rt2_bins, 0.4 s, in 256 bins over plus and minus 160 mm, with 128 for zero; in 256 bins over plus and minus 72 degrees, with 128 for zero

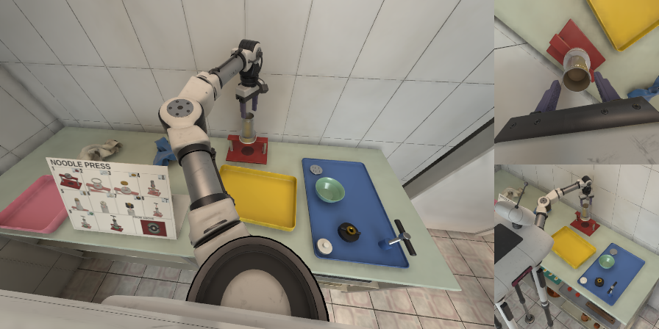R 883 69 1066, 0 0 -100, -84 55 0, 64. Base. Camera 247 8 1473, 63 7 -77, 11 -99 0

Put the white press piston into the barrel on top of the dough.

0 68 85 109 128 128 128 124 128 128 128
